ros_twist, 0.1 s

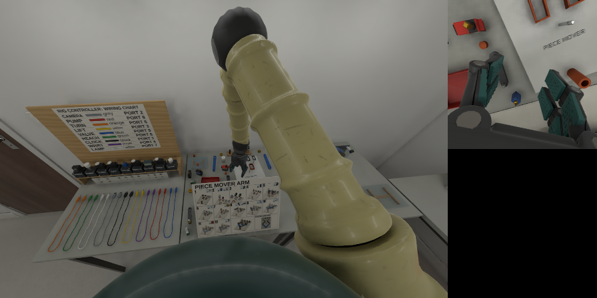R 677 -143 111, 0 0 -100, -57 -82 0, 65. Base. Head -5 45. Camera 132 -7 855, 70 -6 -71, -9 -100 0

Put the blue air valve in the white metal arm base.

twist: {linear: {x: -0.067, y: 0.093, z: -0.033}, angular: {x: -0.02, y: 0.00, z: -0.66}}
gripper: {position: 0.061}
cmd_vel: {linear: {x: 0.000, y: 0.000}, angular: {z: 0.00}}
head: {pan: 0.00, tilt: 0.00}
